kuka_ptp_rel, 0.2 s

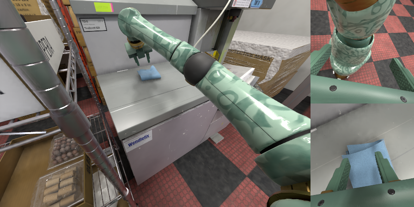R joints 119 17 -65 47 83 -119 -104, 809 -284 934, 44 -37 -82, -33 -91 24, 47. L joints 71 146 -75 136 -71 122 -172, 153 354 874, -38 -75 -53, -91 40 9, 110. Torso joints 88. Camera 271 -43 1123, 67 -39 -63, -51 -86 0

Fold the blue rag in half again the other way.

R: PTP_REL {A1 0.08, A2 2.43, A3 1.88, A4 2.23, A5 3.35, A6 -3.24, A7 6.74}
R: GRIP(50.3)
L: PTP_REL {A1 0.01, A2 0.02, A3 0.02, A4 0.03, A5 0.02, A6 -0.01, A7 0.05}
